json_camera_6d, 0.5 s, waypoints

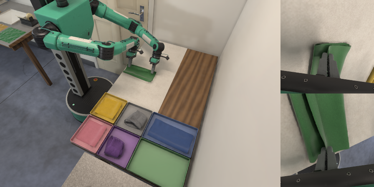R -92 -243 1435, -20 88 44, -37 35 -86, 3. L 102 -181 1382, -20 87 44, -37 35 -86, 3. Base. Camera 1013, 0 -61 -79
{"right": {"position": [-0.092, -0.243, 1.435], "rotation": [0.906, 0.332, -0.261, -0.375, 0.346, -0.860], "gripper": 0.003}, "left": {"position": [0.102, -0.181, 1.382], "rotation": [0.907, 0.335, -0.256, -0.372, 0.350, -0.860], "gripper": 0.003}, "base": [0.000, 0.000, 0.000]}

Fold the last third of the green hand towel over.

{"right": {"position": [-0.091, -0.243, 1.442], "rotation": [0.906, 0.331, -0.262, -0.374, 0.341, -0.863], "gripper": 0.000}, "left": {"position": [0.104, -0.179, 1.391], "rotation": [0.907, 0.332, -0.259, -0.372, 0.345, -0.862], "gripper": 0.000}, "base": [0.000, 0.000, 0.001]}
